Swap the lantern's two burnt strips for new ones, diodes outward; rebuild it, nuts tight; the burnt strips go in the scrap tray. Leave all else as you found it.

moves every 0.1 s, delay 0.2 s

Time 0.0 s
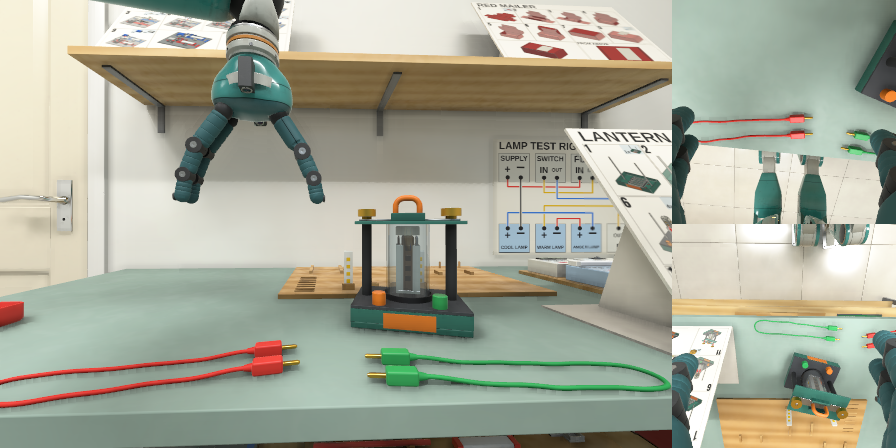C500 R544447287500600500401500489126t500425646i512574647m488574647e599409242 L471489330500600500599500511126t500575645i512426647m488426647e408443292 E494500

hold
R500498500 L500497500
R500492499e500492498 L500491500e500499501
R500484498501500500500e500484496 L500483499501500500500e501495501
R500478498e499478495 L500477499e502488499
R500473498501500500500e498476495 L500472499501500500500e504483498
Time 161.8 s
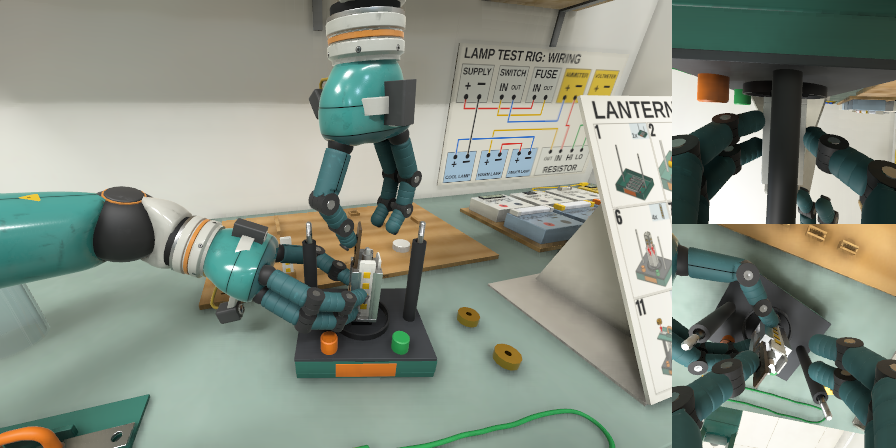C524 R504529315507600506578491562037t500473646i512526646m488526647e566437299 L499547312594534501499500600026t500522645i512479646m488479647e404510250 E484524

Rt500507498i500496499m500496499
Rt500510497i500493499m500493498
R499500500t500513496i500491498m500491498
R498500500t500509498i500495499m500495499
R498500499t500508498i500496499m500496499
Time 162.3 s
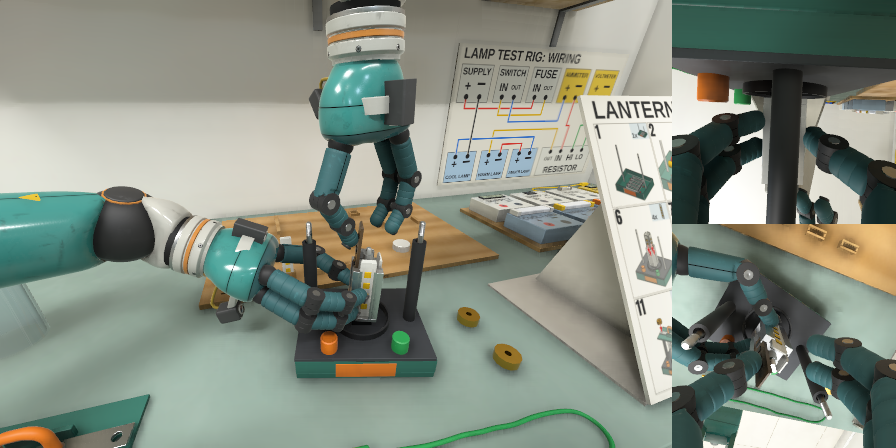C524 R504529315507600505578491562030t500476645i512524646m488523646e566437299 L499547312594534501499500600026t500522645i512479646m488479647e405510250 E484524

R499500499t500503499i500500501m500499500
R499500499t500504499i500499500m500499500
R499500499t500502499i500501500m500501500
R498500499t500504498i500499499m500499499
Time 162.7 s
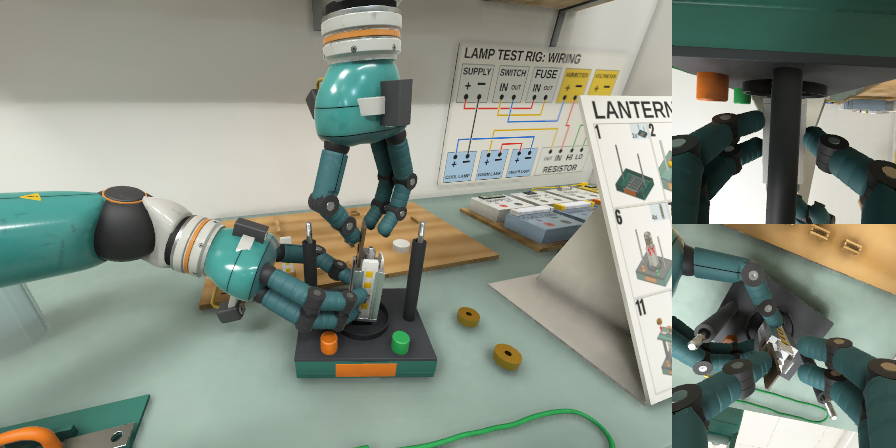C524 R503529315507600505578491562018t500482643i512518645m488517644e565437299 L499546312594534501499500600026t500522645i512479646m488479647e405510250 E484524

R498500498t500502499i500501500m500501500
Rt500503499i500499500m500499500
R498500499t500501500i500501501m500501501
R498500499t500503499i500499500m500499500
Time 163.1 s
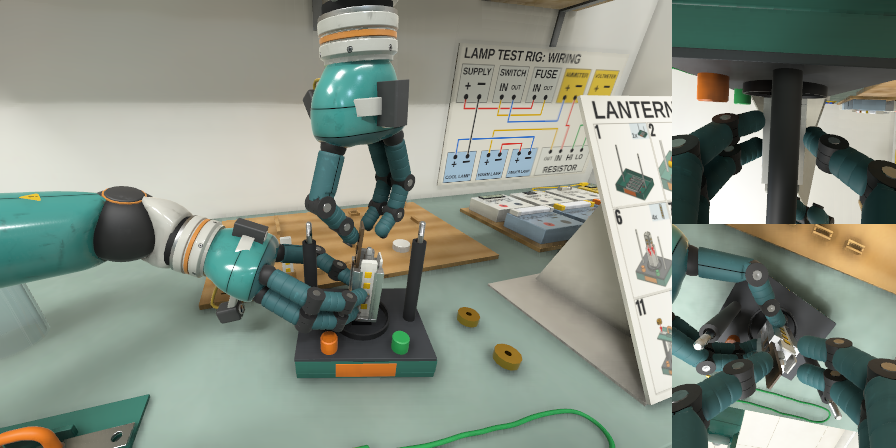C524 R503529314507600505578491562017t500483643i512518644m488517644e564437299 L499547312594534501499500600026t500522645i512479646m488479647e405510250 E484524

R498501499t500501500i500501500m500501500
R498500498t500502499i500499499m500499499
R498500498t500500499i500501500m500501500
R498500498t500502499i500499500m500499500
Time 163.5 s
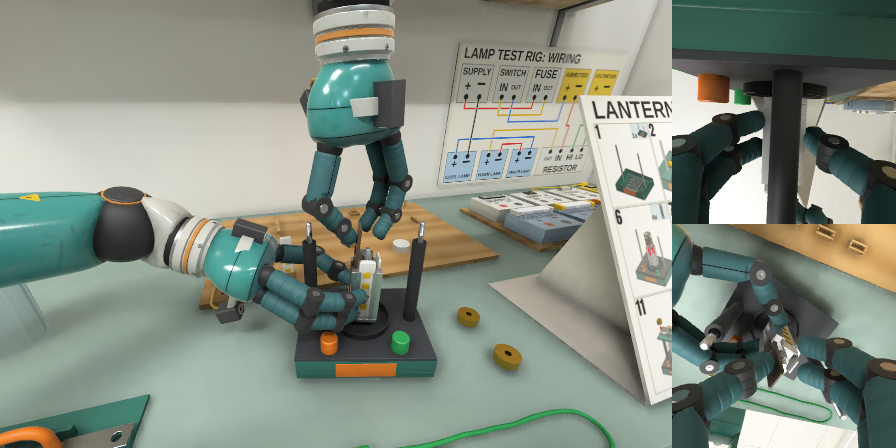C524 R502529314507600505578491562016t500484643i512518645m488517645e564437299 L499547312594534501499500600026t500522645i512479646m488479647e404510250 E484524

Ri500499500
Rt500506499i500495499m500495499
Rt500506499i500495499m500495499
Rt500506499i500495499m500495499
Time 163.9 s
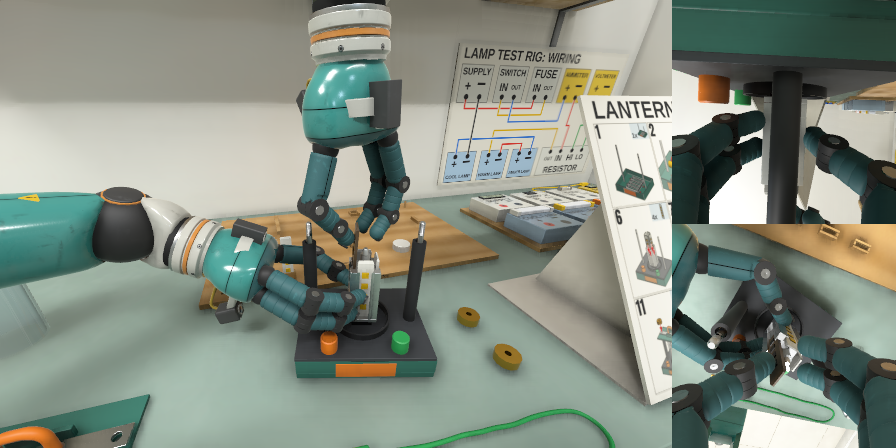C524 R501529313507600505578491562015t500485642i512518645m488517644e563437299 L499547312594534501499500600026t500522645i512479646m488479647e404511250 E484524

Rt500505499i500496500m500495500
Rt500505499i500496500m500496500
Rt500505499i500496500m500496500 L499501500
Rt500505499i500496500m500496500
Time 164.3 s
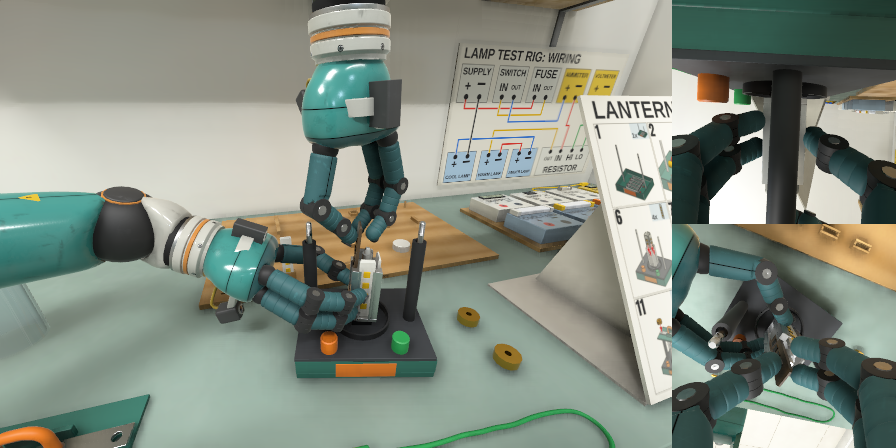C524 R501529313507600505578491562005t500490642i512512644m488512643e563437299 L499547312594534501499500600026t500522645i512479646m488479647e404511250 E484524

Rt500505499
Rt500505498i500497499m500497499
Rt500506498i500497499m500497499
Ri500497499m500496499
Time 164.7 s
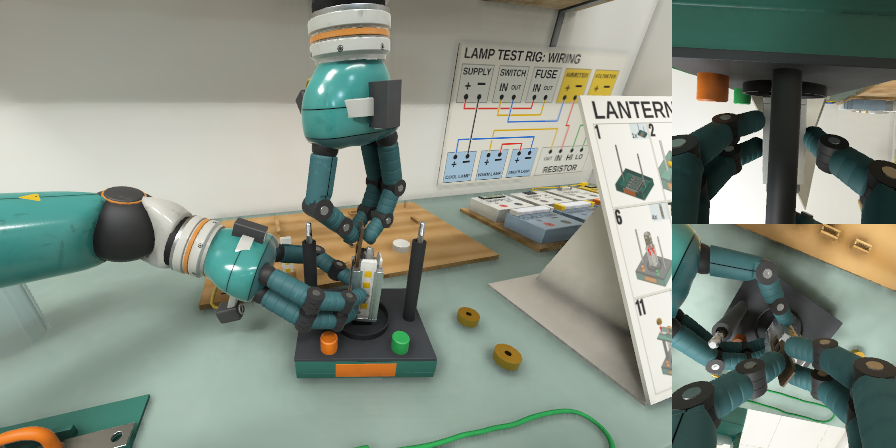C524 R501529313507600505578492562000t500493642i512508644m488507644e563437299 L499547312594534501499500600026t500522645i512479646m488479647e405510250 E484524

R500500500
Ri500498500
R500501500t500506498m500495499
hold
R500501500i500498500
Rt500506498m500494498
R499500500t500507498
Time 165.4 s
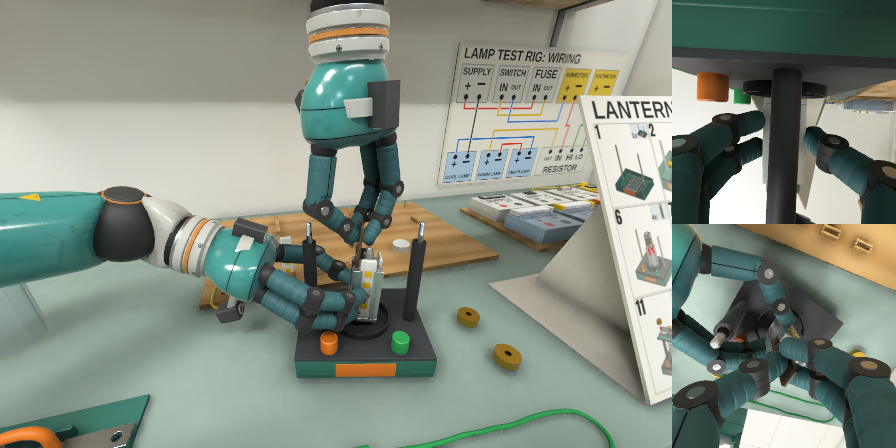C524 R501529313507600505578491562000t500494642i512505643m488507645e563437299 L499547312594534501499500600026t500522645i512479646m488479647e405510250 E484524

R497499501i500498499
R496496501i500497499m500493497e496496498
R498489501i500498499m500493497e498492496
R499483501t500503499i500500501m500495498
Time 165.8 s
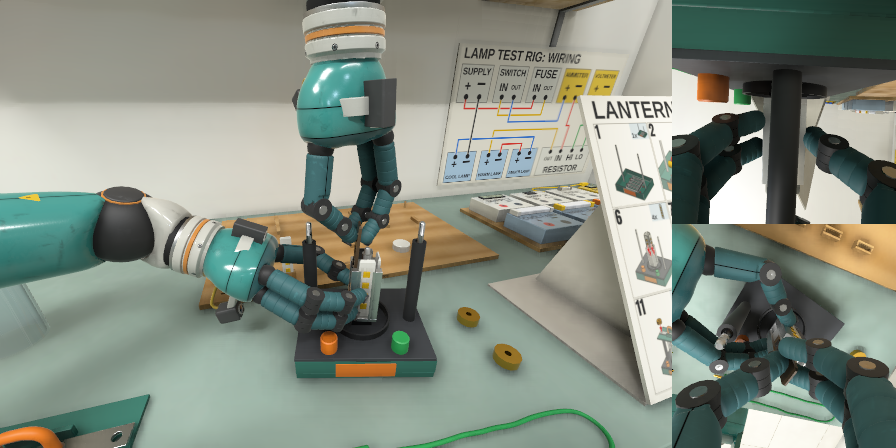C524 R500529313507600505578491562000t500495643i512504644m488507645e562437299 L499547312594534501499500600026t500522645i512479646m488479647e404510250 E484524

R500481500t500501500i500502501m500497499
R500480500i500501501m500496499
R500481500m500497499
R500486501
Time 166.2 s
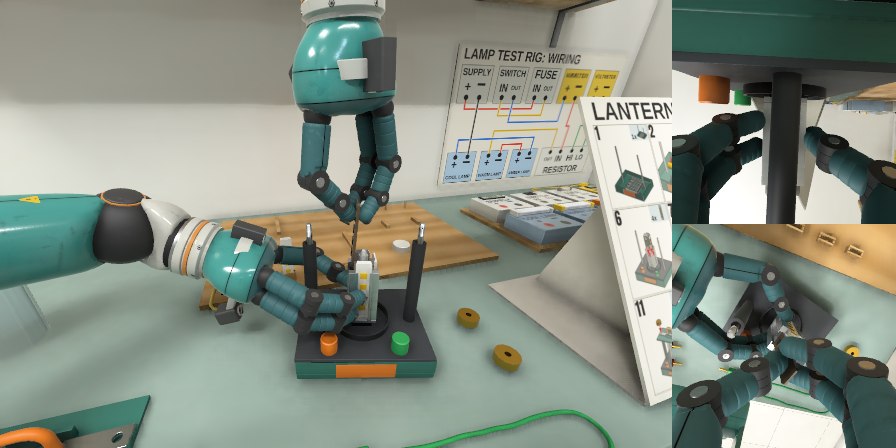C524 R500522313507600506578491562000t500494644i512505645m488508646e563433298 L499547312594534501499500600026t500522645i512479646m488479647e405511250 E484524

R500492501m500496499
Rt500503499
hold
Rm500495498
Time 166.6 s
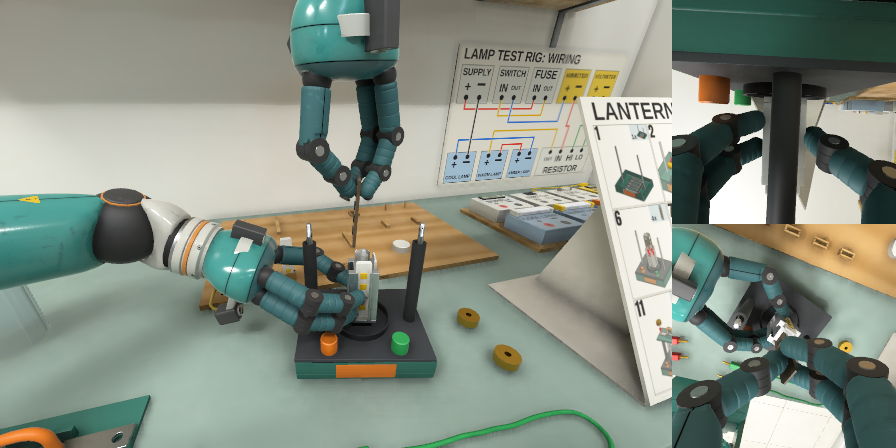C524 R500517313507600505578491562000t500494644i512506645m488508646e564431296 L499547312594534501499500600026t500522645i512479646m488479647e405511250 E484524

R500501499500494500500i500499500 Lt500492498i500506499m500507498
R501501498499479500500 Lt500499500i500501500m500501500
R501501498499465500500 Lt500501500i500499500m500499500
R501501497500456500500e510504501 Lt500502500i500498500m500497500
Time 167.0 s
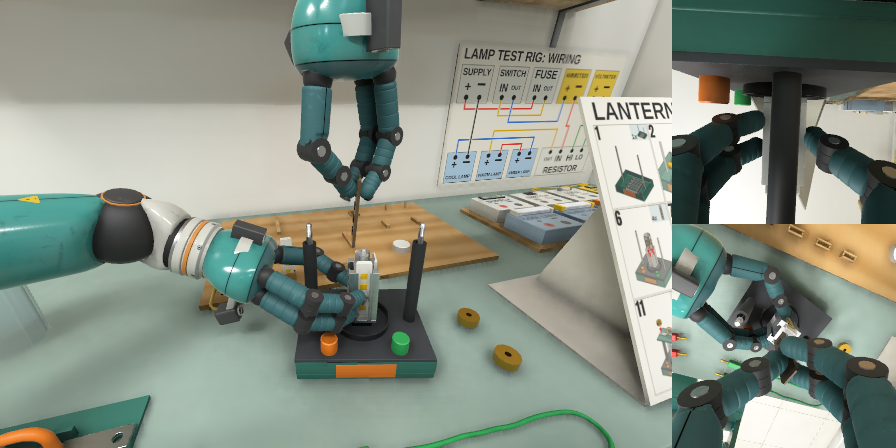C524 R500517313506600506573492567000t500494644i512506645m488507646e564431296 L499547312594534501499500600026t500522645i512478647m488479647e405511250 E484524

R501500496500452500500t500504498i500498499m500494497 L500495500t500503500i500496500m500496500
R501500496500450500500t500505498m500493497 L500482500t500506500i500494500m500493500
R501501497501449500500t500507497i500497499m500492497e512506501 L501471500t500507500i500494500
R501501497502449499500i500496499 L501467500t500505500
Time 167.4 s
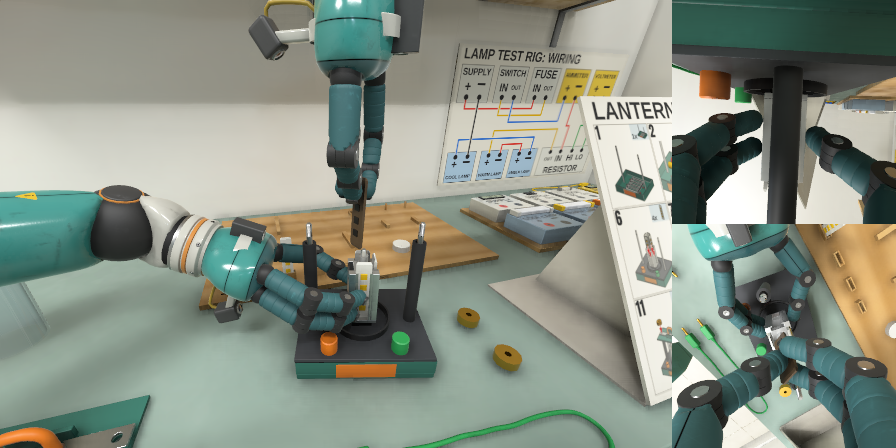C524 R500517311502600508516492598000t500494644i512505645m488507646e568433297 L499545311594534501499500600033t500525646i512475647m488475647e404510250 E484524

R501501497503453499500t500508496i500496498m500491496 L500468500
R501501497502460499500i500496498 L499469500500500500500
R501501498502472499500i500496498m500490496e505501499 L500476499
R500500499501486500500 L500488500
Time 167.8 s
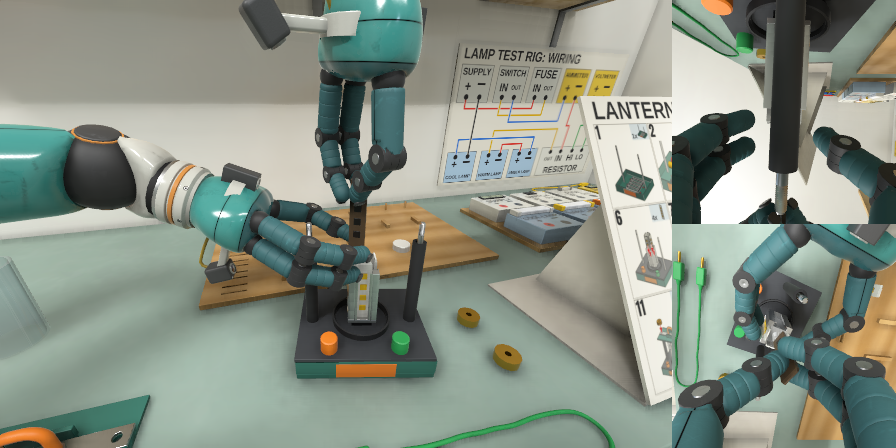C524 R500517310496599510447489584000t500495644i512504645m488507646e573436297 L499531312594534501499500600043t500531646i512470647m488470647e400503251 E484524

Rt500505498i500499499m500492497 L500497500500500500500
Rt500502500i500501501m500495498
hold
L501500500t500498499i500502499m500502499
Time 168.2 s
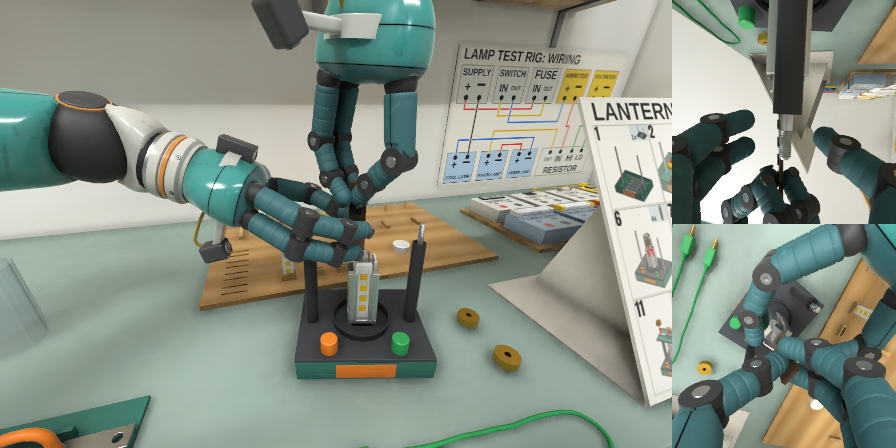C524 R500518310494599511432488573000t500495644i512504644m488507646e575437297 L499527311594534501499500600044t500531646i512470647m488470647e399499252 E484524

L502500500t500494499i500505499m500505499
L502500500t500495500i500505500m500505500
L501500500t500496500m500504500
Lt500496500i500504500m500504500
